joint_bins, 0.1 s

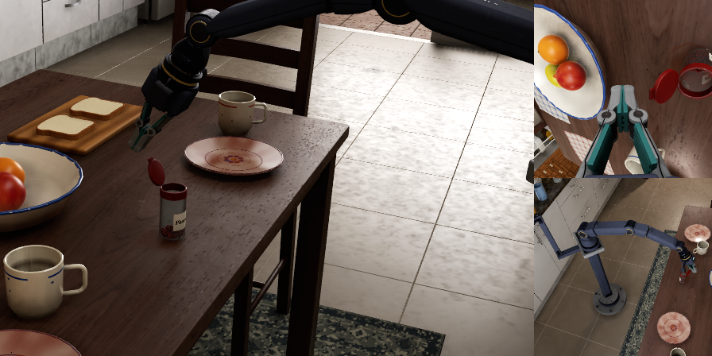R joints -48 72 -3 41 4 39 91, 591 518 157, 32 34 -88, -64 -61 -47, 0. Camera -691 971 687, 81 -44 -39, -45 -89 7

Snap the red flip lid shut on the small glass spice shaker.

128 128 128 131 128 125 128 0
